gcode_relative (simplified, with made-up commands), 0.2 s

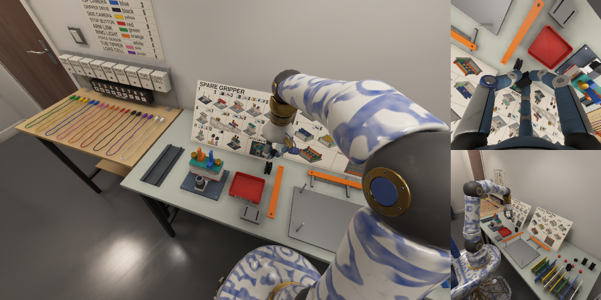R 450 160 1009, 6 -4 -100, -9 99 -4, 15, tips 0 -16 147, 13 7 146, -14 8 146. Base. Camera 14 177 1476, 63 22 -75, 33 -94 0

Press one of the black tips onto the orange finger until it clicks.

G91 G1 X-8.2 Y46.4 Z-0.2 A-0.9 B0.0 C6.1 S0.3
